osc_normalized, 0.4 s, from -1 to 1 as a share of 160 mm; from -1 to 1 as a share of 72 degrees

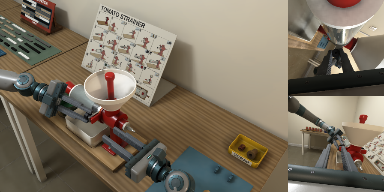R 487 -53 218, 0 100 -1, 100 0 0, 35. L 523 109 173, 30 -93 -22, 59 0 80, 25. Base. Camera 93 -508 888, 58 49 -65, 65 -76 2

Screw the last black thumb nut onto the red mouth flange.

[0.000, 0.000, 0.000, 0.000, 0.000, 0.000, 0.46, 0.000, -0.007, 0.001, -0.004, -0.186, -0.002, 1.00, 0.000, 0.000, 0.000]
